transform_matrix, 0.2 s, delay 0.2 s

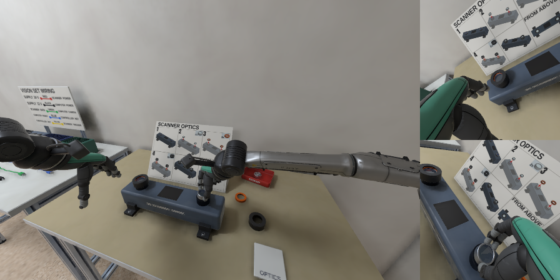R 517 70 124, -7 20 -98, 94 33 0, 30, tips 15 24 124, 23 70 125, 6 67 125, -10 43 56, -22 41 51. L 442 354 194, 0 0 -100, -100 0 0, 96, tips 15 12 123, 21 -106 124, 4 -106 125, -13 -107 122, -28 -104 102. Base. Camera 159 9 476, 91 10 -40, 10 -100 -1
right matrix: -0.322 0.944 -0.069 0.517 0.923 0.329 0.200 0.070 0.212 0.001 -0.977 0.124; gripper: 0.030; thumb: 0.015 0.024 0.124; index: 0.023 0.070 0.125; middle: 0.006 0.067 0.125; ring: -0.010 0.043 0.056; little: -0.022 0.041 0.051
left matrix: 0.000 -1.000 0.000 0.442 -1.000 0.000 0.000 0.354 0.000 0.000 -1.000 0.194; gripper: 0.096; thumb: 0.015 0.012 0.123; index: 0.021 -0.106 0.124; middle: 0.004 -0.106 0.125; ring: -0.013 -0.107 0.122; little: -0.028 -0.104 0.102
base: 0.000 0.000 0.000

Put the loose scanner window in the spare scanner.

right matrix: -0.325 0.944 -0.058 0.518 0.928 0.330 0.173 0.066 0.183 0.003 -0.983 0.119; gripper: 0.015; thumb: 0.017 0.045 0.118; index: 0.021 0.058 0.122; middle: 0.006 0.056 0.121; little: -0.021 0.041 0.052
left matrix: 0.000 -1.000 0.000 0.442 -1.000 0.000 0.000 0.354 0.000 0.000 -1.000 0.193
